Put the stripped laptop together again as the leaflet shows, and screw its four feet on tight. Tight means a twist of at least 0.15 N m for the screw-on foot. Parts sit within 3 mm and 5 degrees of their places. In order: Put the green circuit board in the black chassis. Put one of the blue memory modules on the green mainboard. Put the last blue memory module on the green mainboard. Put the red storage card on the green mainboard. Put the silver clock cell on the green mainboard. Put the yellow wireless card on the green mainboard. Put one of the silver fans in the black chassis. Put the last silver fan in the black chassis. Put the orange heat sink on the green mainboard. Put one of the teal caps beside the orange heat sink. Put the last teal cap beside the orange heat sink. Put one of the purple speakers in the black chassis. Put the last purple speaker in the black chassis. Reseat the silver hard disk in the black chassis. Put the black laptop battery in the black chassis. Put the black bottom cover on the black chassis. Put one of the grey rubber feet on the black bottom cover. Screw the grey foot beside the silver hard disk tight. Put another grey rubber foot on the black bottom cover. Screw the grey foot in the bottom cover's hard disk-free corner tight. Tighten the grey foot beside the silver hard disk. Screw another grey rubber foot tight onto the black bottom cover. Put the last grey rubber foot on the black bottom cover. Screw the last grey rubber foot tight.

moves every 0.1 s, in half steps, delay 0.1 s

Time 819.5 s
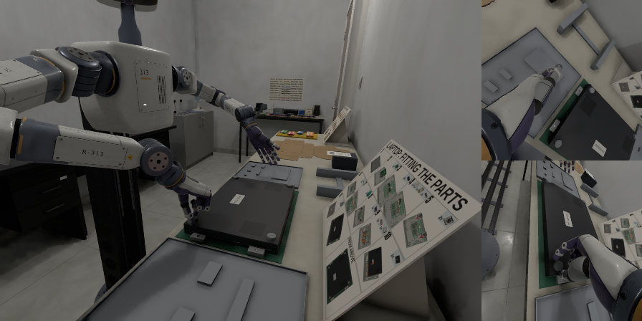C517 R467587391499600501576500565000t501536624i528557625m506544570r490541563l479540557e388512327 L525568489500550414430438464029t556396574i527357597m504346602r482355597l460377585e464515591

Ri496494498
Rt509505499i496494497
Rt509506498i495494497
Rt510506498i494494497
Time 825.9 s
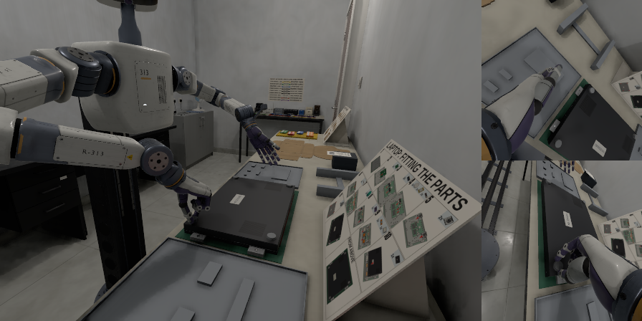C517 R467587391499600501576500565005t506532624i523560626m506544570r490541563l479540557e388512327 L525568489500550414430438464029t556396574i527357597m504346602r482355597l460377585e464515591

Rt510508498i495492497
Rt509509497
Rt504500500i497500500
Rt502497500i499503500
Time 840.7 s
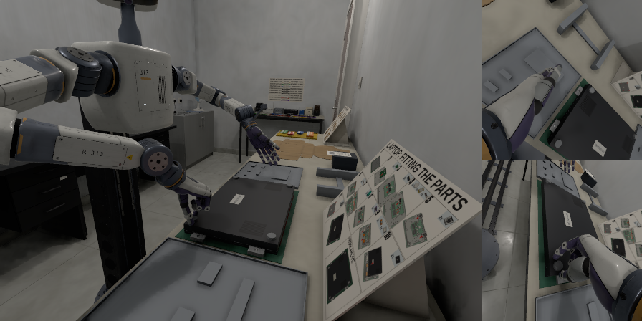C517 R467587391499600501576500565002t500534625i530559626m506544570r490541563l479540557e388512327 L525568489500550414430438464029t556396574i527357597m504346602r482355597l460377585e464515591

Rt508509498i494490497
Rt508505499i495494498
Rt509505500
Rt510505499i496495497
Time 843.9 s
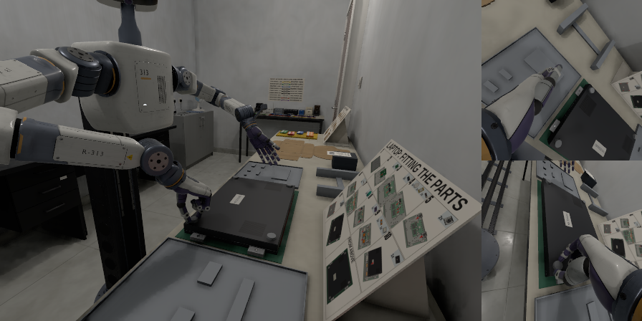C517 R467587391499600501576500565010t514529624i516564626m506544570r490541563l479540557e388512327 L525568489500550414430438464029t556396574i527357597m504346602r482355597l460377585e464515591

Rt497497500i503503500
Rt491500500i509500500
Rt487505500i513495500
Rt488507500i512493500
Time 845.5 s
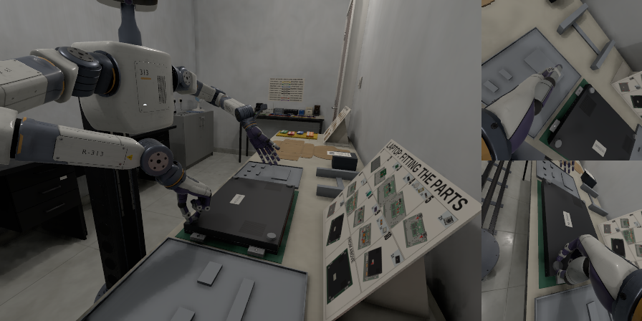C517 R467587391499600501576500565007t511531624i519562626m506544570r490541563l479540557e388512327 L525568489500550414430438464029t556396574i527357597m504346602r482355597l460377585e464515591

Rt504499500i496501500
Rt502497500i498503500
Rt501495500i499505500
Rt499496500i502504500
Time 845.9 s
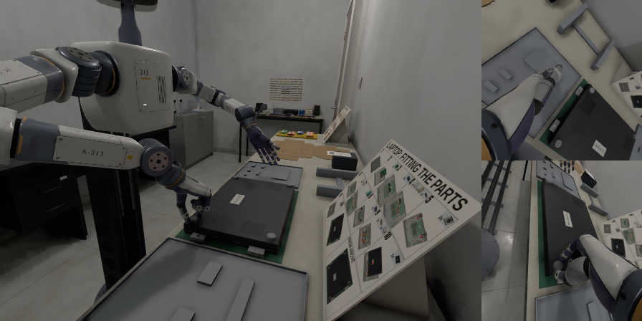C517 R467587391499600501576500565012t514528624i515565626m506544570r490541563l479540557e388512327 L525568489500550414430438464029t556396574i527357597m504346602r482355597l460377585e464515591

Rt493498500i507501500
Rt488503500i512497500
Rt487507500i513493500
Rt492508499i508493499
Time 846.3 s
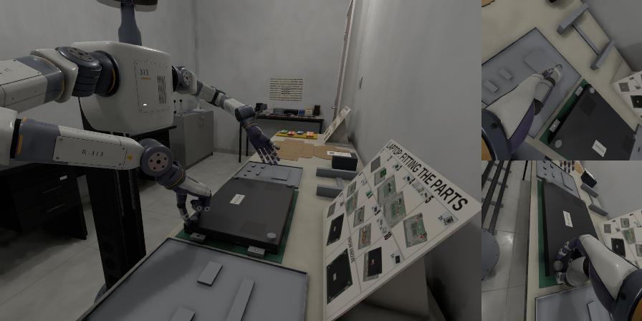C517 R467587391499600501576500565010t503528625i528564626m506544570r490541563l479540557e388512327 L525568489500550414430438464029t556396574i527357597m504346602r482355597l460377585e464515591

Rt499509500i500492499
Rt506510499i495491498
Rt508510499i494490498
Rt509505499i496493498
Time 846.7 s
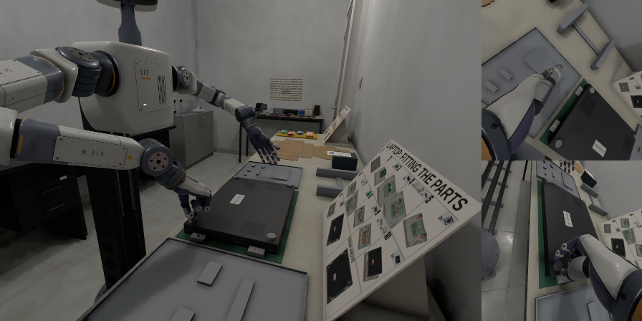C517 R467587391499600501576500565000t502536624i527557626m506544570r490541563l479540557e388512327 L525568489500550414430438464029t556396574i527357597m504346602r482355597l460377585e464515591

Ri496494498
Rt509505499i496494497
Rt509505499i495495497
Rt510506498i494494497
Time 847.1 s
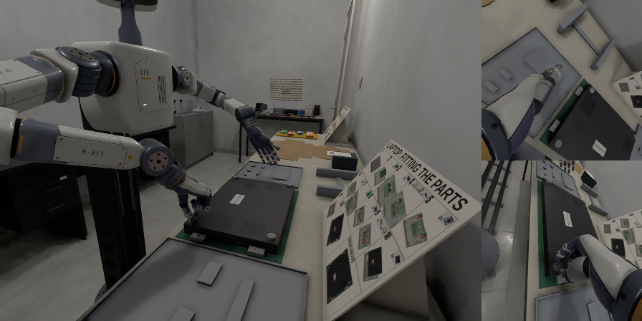C517 R467587391499600501576500565002t505534624i525559626m506544570r490541563l479540557e388512327 L525568489500550414430438464029t556396574i527357597m504346602r482355597l460377585e464515591

Rt511506498i494494498
Rt511507497i495493497
Ri496492497
Rt508509497
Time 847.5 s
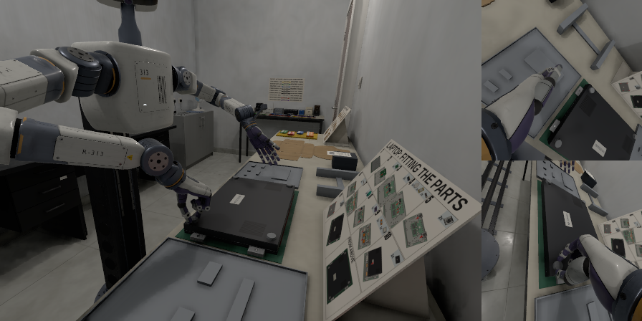C517 R467587391499600501576500565007t512531624i517562626m506544570r490541563l479540557e388512327 L525568489500550414430438464029t556396574i527357597m504346602r482355597l460377585e464515591

Rt503498500i498502500
Rt501495500i499504500
Ri500504500
Rt495497500i504502500
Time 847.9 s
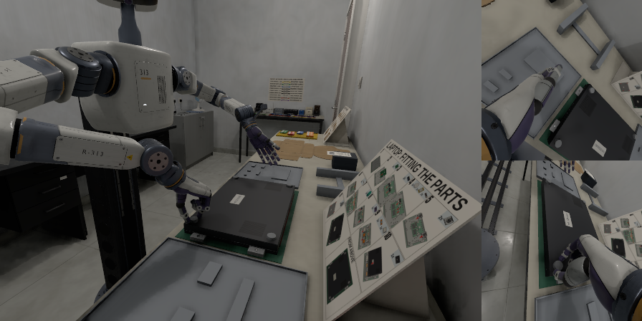C517 R467587391499600501576500565013t515527624i515566626m506544570r490541563l479540557e388512327 L525568489500550414430438464029t556396574i527357597m504346602r482355597l460377585e464515591

Rt490501500i510499500
Rt486505500i513495500
Rt489507500i511494500
Rt496508500i504493499
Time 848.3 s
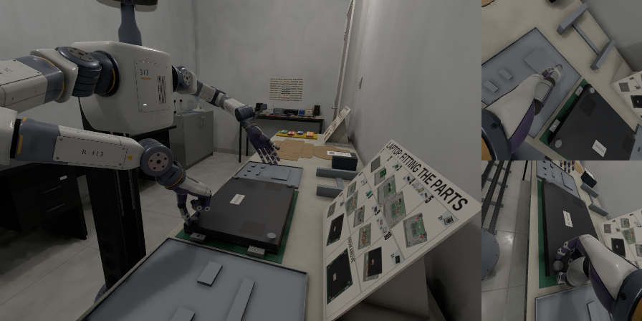C517 R467587391499600501576500565008t501530624i529563626m506544570r490541563l479540557e388512327 L525568489500550414430438464029t556396574i527357597m504346602r482355597l460377585e464515591

Rt504510500i498491499
Rt508511499i494489498
Rt509506500i495493499
Ri495494498
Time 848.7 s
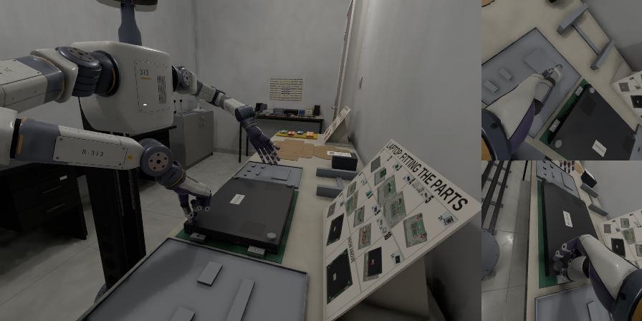C517 R467587391499600501576500565000t502536624i527557626m506544570r490541563l479540557e388512327 L525568489500550414430438464029t556396574i527357597m504346602r482355597l460377585e464515591

Rt509505499i496494497
Rt509505498i495494497
Rt510505498i495494497
Rt510506498i494494497
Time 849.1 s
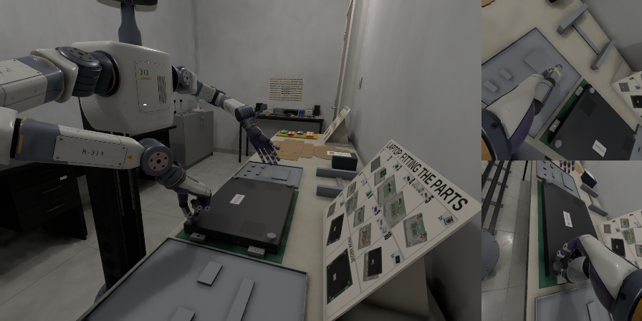C517 R467587391499600501576500565004t506533624i523560626m506544570r490541563l479540557e388512327 L525568489500550414430438464029t556396574i527357597m504346602r482355597l460377585e464515591

Rt511507498i495493497
Ri496492497
Rt509509497i497491497
Rt504499500i497501500
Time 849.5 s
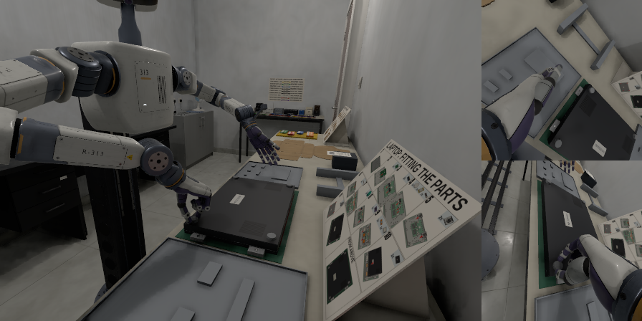C517 R467587391499600501576500565007t513531624i517562626m506544570r490541563l479540557e388512327 L525568489500550414430438464029t556396574i527357597m504346602r482355597l460377585e464515591

Rt502496500i498503500
Rt501495500i499505500
Rt498497500i503503500
Rt492500500i508500500
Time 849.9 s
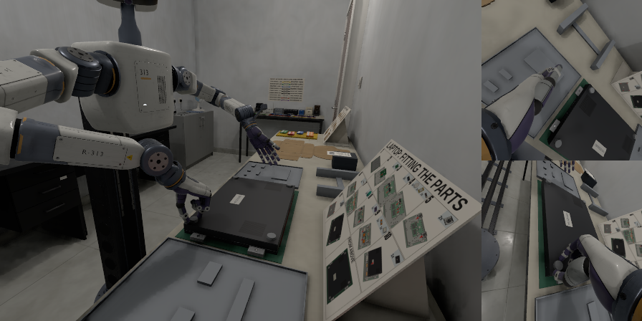C517 R467587391499600501576500565014t514526624i516567626m506544570r490541563l479540557e388512327 L525568489500550414430438464029t556396574i527357597m504346602r482355597l460377585e464515591

Rt487504500i512496500
Rt487507500i512494500
Rt493507500i507493500
Rt501509500i500492499
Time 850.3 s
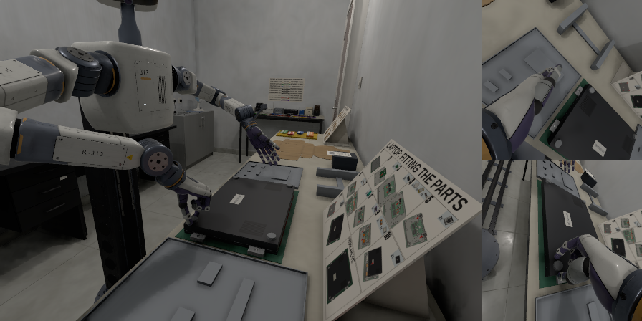C517 R467587391499600501576500565006t500532625i530561626m506544570r490541563l479540557e388512327 L525568489500550414430438464029t556396574i527357597m504346602r482355597l460377585e464515591

Rt507510499i495490498
Rt508510498i494490497
Rt508505499i495494498
Rt509504500
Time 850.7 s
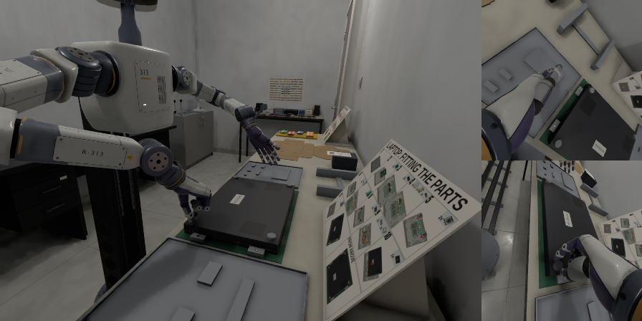C517 R467587391499600501576500565000t502536624i527557626m506544570r490541563l479540557e388512327 L525568489500550414430438464029t556396574i527357597m504346602r482355597l460377585e464515591

Rt509504499i495495497
Rt510505498
Rt510506498i495494497
Rt511507498i495493498
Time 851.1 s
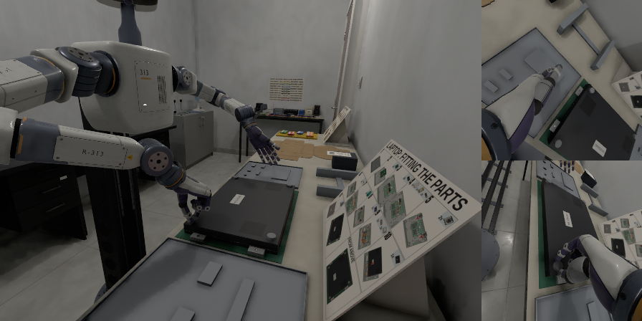C517 R467587391499600501576500565004t507533624i523560626m506544570r490541563l479540557e388512327 L525568489500550414430438464029t556396574i527357597m504346602r482355597l460377585e464515591

Ri495492498
Rt509509497i496491497
hold
Rt503498500i498502500
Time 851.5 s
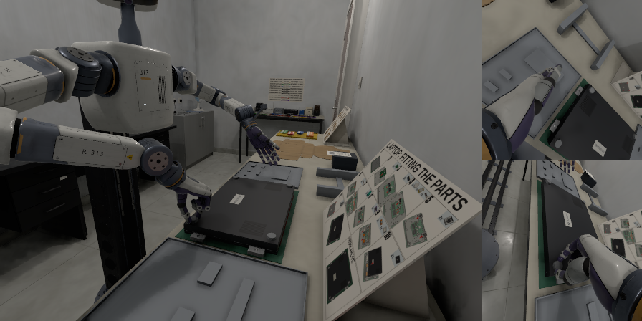C517 R467587391499600501576500565007t513531624i516563626m506544570r490541563l479540557e388512327 L525568489500550414430438464029t556396574i527357597m504346602r482355597l460377585e464515591

Rt502495500i499505500
Rt500495500i501505500
Rt494497500i505502500
Rt489502500i511498500
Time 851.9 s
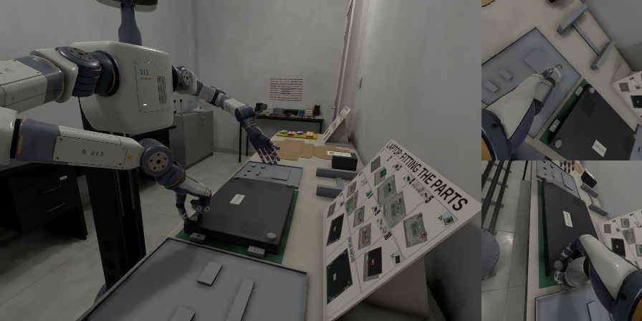C517 R467587391499600501576500565015t513526624i517567626m506544570r490541563l479540557e388512327 L525568489500550414430438464029t556396574i527357597m504346602r482355597l460377585e464515591

Rt487506500i513494500
Rt490508500i509493499
Rt497508500i502492499
Rt504510499i496491498
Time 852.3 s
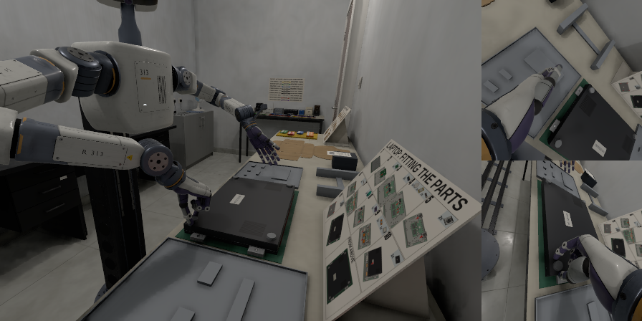C517 R467587391499600501576500565004t500533624i530560626m506544570r490541563l479540557e388512327 L525568489500550414430438464029t556396574i527357597m504346602r482355597l460377585e464515591

Rt508510499i494490498
Rt509506499i496493498
Ri496494498
Rt509504499
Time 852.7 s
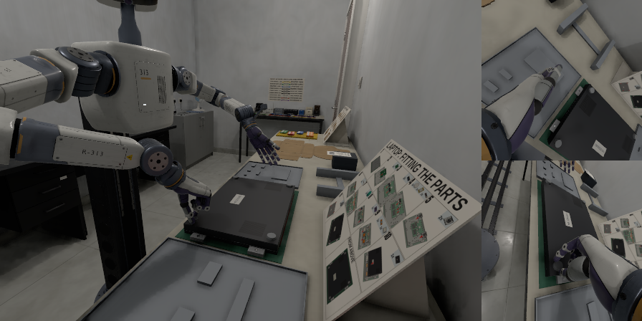C517 R467587391499600501576500565000t503536624i527557626m506544570r490541563l479540557e388512327 L525568489500550414430438464029t556396574i527357597m504346602r482355597l460377585e464515591

R500502500t509504499i495495497
Rt510505498i494494497
Rt511506498i494494497
Rt511507498i495493498
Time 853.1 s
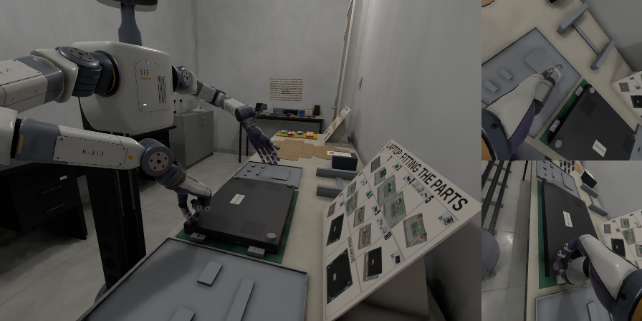C517 R467587391499600501576500565005t507532624i521561626m506544570r490541563l479540557e388512327 L525568489500550414430438464029t556396574i527357597m504346602r482355597l460377585e464515591

Rt510508498i496492498
hold
Rt504499500i498501500
Rt502496500i499504500
